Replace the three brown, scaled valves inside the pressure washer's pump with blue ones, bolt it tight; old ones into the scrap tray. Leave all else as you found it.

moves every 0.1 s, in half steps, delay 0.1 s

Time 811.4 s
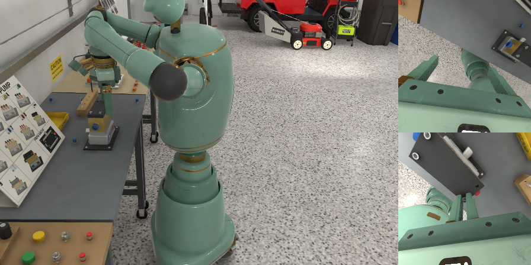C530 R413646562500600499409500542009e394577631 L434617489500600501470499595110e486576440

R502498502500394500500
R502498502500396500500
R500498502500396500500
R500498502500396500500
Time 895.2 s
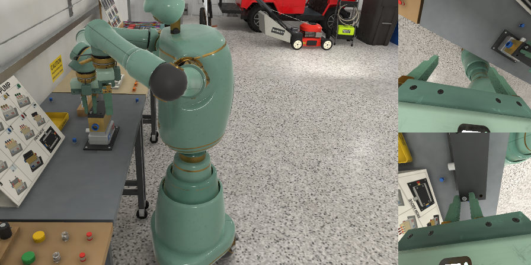C530 R405646535500600500599500516020e395590607 L434617489500600501470499595110e486577440

hold
hold
R500500500500500500487
hold
hold
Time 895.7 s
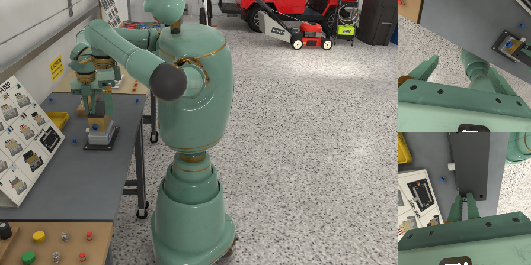C530 R405647535500600501599500516009e395590607 L434617489500600501470499595110e486577440

hold
R502500500500490500500
R502500500500470500500
R502500500500444500500
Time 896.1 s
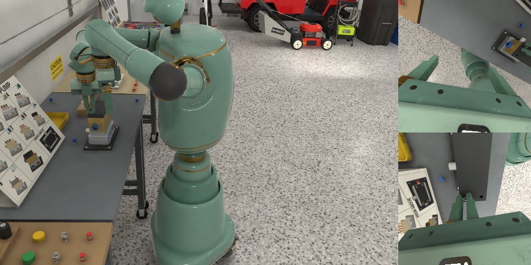C530 R405647535500600501597500522009e395590607 L434617489500600501470499595110e486577440

R502498500500418500500
R502498500500402500500
R502498498500396500500
R502498500500394500500
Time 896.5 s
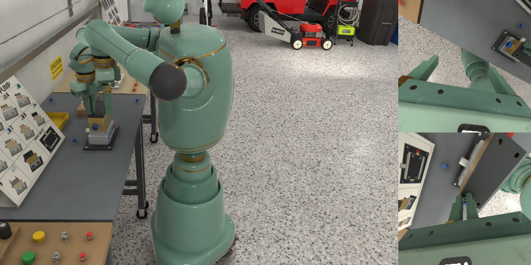C530 R405647535500600501565500576009e396587606 L434617489500600501470499595110e486577440

R502498500498396500500
R502498500498396500500
R502498500498396502500
R500498500500396502500
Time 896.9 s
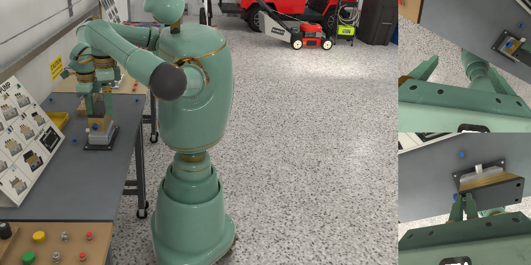C530 R405647534500600500490500600009e396584606 L434617489500600501470499595110e486577440

R500498500500396500500
R500498500500396500500
R500498500500396500500
R500498502500396500500
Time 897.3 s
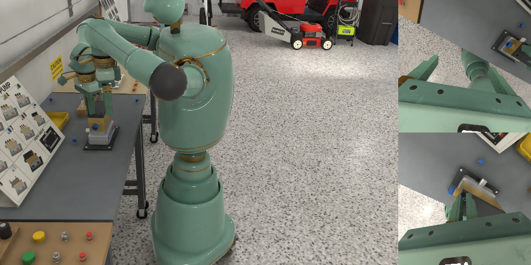C530 R405647534499600500422500563009e397581606 L434617489500600501470499595110e486577440

R500498502498396500500
R502498502498396500500
R502500500500394500500
R500500500500394500500
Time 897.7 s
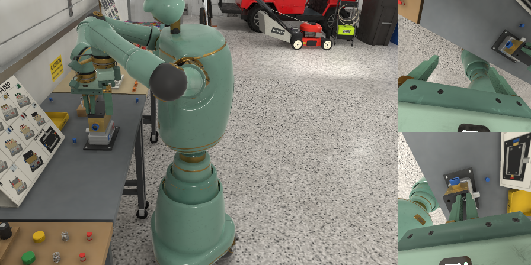C530 R405646534500600499401500488009e398579606 L434617489500600501470499595110e486577440

R500500500500396500500
R500500500500396500500
R500500500500396500500
R500500500500396500500
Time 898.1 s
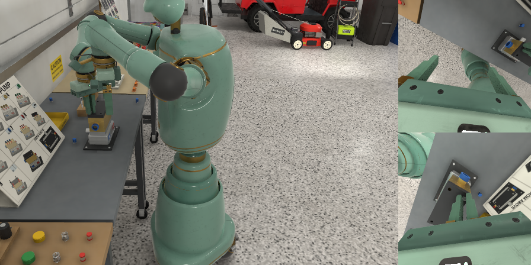C530 R405646535501600499439500420009e399577605 L434617489500600501470499595110e486577440

R500500500500396500500
R502500500498396500500
R502500500498396500500
R502500500500396502500
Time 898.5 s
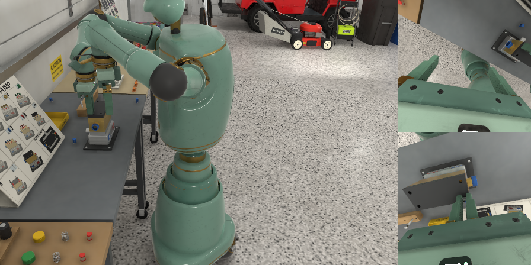C530 R405646535501600499514499401009e399576605 L434617489500600501470499595110e486577440

R502500500500396502500
R500500500500404500500
R500500500500426500500
R500500500500452500509
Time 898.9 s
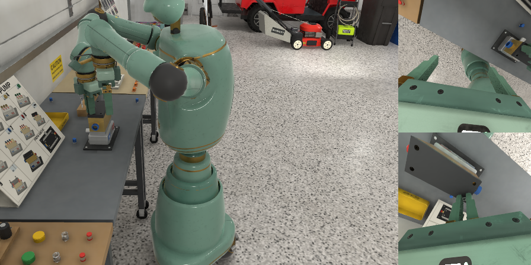C530 R405646535501600501577500437008e399575605 L434617489500600501470499595110e486577440

R500500500500478500500
hold
hold
R502500502500512500500
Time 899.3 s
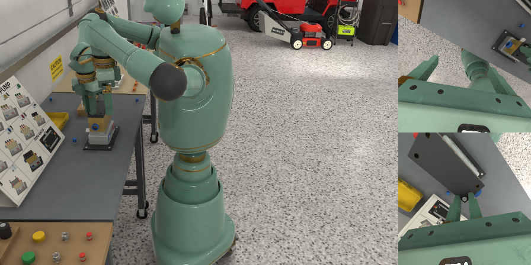C530 R405647534501600501586500449017e400575605 L434617489500600501470499595110e486577440

R502500500500532500500
R500498500500556500500
R500498500500582500500
R500498500500598500500
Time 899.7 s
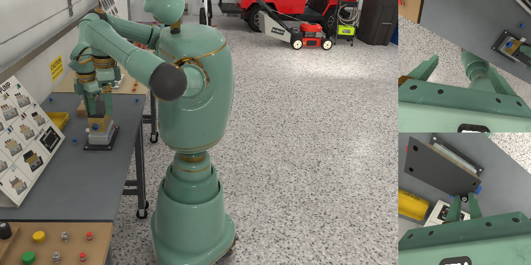C530 R405647534501600501566500425017e400575605 L434617489500600501470499595110e486577440

R502498500500604500500
R502498500500606500500
R502500502500604500500
R500500502500604500500
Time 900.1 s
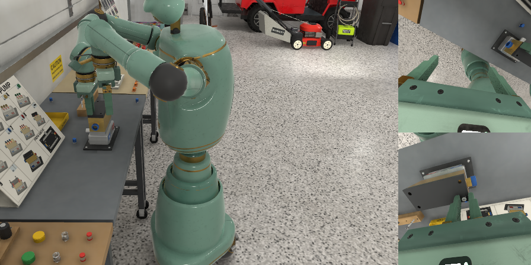C530 R405646534501600500492500400017e399576605 L434617489500600501470499595110e486577440

R500500500500604500500
R500498500500604500500e494510501
R500498500500604500500e494512503
R500500502500604500500
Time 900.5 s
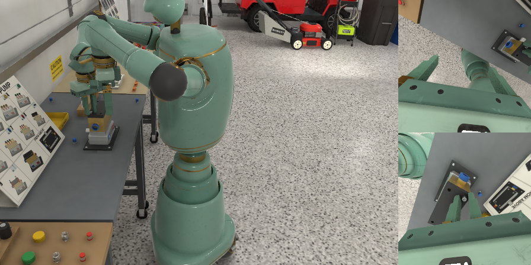C530 R405646534501600499424500435017e399577605 L434617489500600501470499595110e486576440

R500500502500604500500
R500498500500604500500
R502500500500606500500
R502500502500606500500
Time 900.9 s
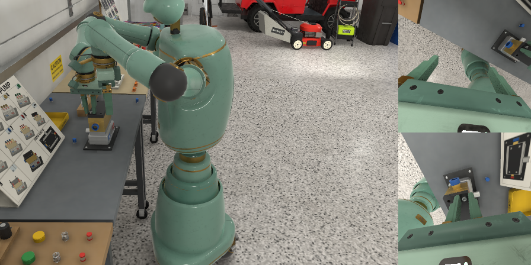C530 R405646534500600499400501510017e398579605 L434617489500600501470499595110e486577440

R500500502500604500500
R500498500500604502500
R502498500500604500500
R502500500500604500500
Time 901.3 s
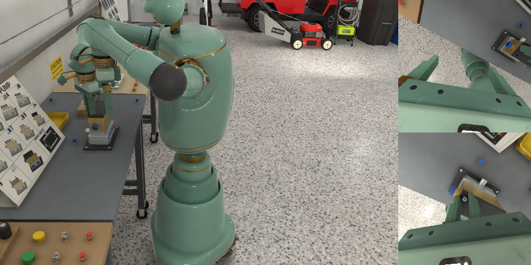C530 R405646534499600499438500578017e397580606 L434617489500600501470499595110e486577440

R500500500500604500500
R500500500500604500500e496518499
R500500502500604500500
R502500502500604500500
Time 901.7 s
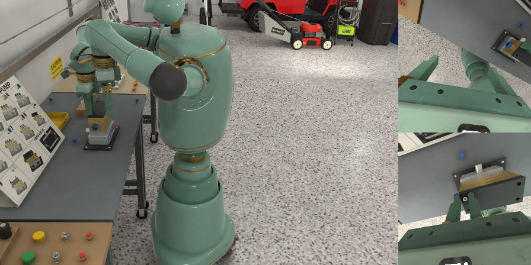C530 R405646534499600500512500599017e397583606 L434617489500600501470499595110e486576440

R502500502502604500500
R502498500500604500500
R500498500500604500500
R500498502500594500500
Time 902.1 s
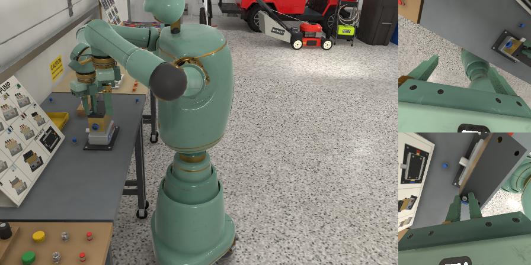C530 R405646534499600500580500561017e396586606 L434617489500600501470499595110e486576440

R502500500500574500500
R502500500500548500500
R500500500500522500500
hold
